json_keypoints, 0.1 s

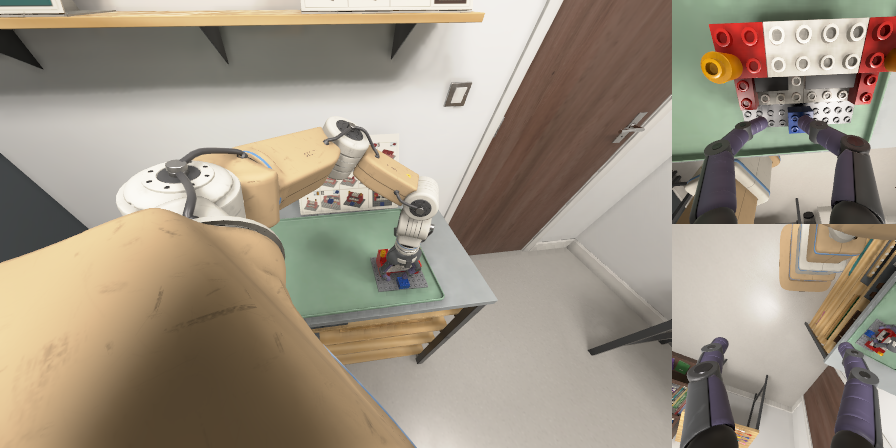R 282 -202 456, 0 0 -100, 0 100 0, 126, tips 0 -74 146, 0 74 147. L 409 274 46, 3 -1 -100, 89 -45 3, 35, tips 0 24 144, 0 -27 146. Base. Head 58 46. Camera 57 67 654, 37 59 -72, 84 -54 0
{"right": {"points": [282.4, -202.0, 575.7, 282.0, -274.9, 455.6, 282.1, -128.8, 455.8], "thumb": [0.0, -74.4, 146.1], "index": [0.0, 73.6, 146.7]}, "left": {"points": [405.9, 275.9, 166.3, 433.7, 262.0, 47.1, 384.6, 286.5, 45.5], "thumb": [0.0, 24.4, 143.9], "index": [0.0, -27.1, 146.5]}, "base": [0.0, 0.0, 0.000], "head": [1.006, 0.800]}

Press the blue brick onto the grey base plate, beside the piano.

{"right": {"points": [283.6, -200.7, 575.9, 283.2, -273.8, 455.9, 283.3, -127.7, 455.8]}, "left": {"points": [405.8, 276.7, 173.6, 434.4, 262.1, 53.6, 376.9, 290.8, 53.7], "thumb": [0.0, 34.4, 147.9], "index": [0.0, -26.4, 146.4]}, "base": [-0.1, 0.0, 0.000]}
